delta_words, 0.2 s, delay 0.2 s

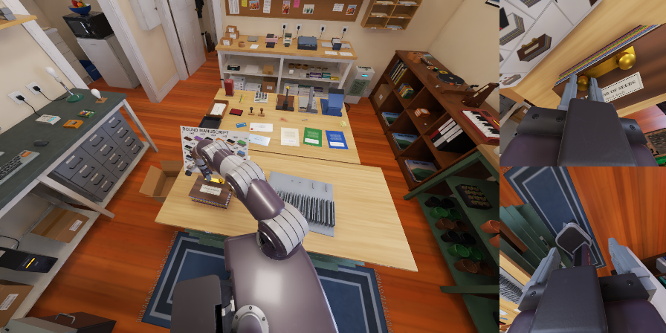R 382 618 -432, 1 100 -1, -41 0 -91, 94. L -248 832 538, 1 100 0, 55 0 -84, 24. Base. Head 80 53. Camera 925, 0 80 60, 100 0 0

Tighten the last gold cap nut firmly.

R right 0 tipaway 0 L down 1 away 1 tipaway 0 open 15 B500500500
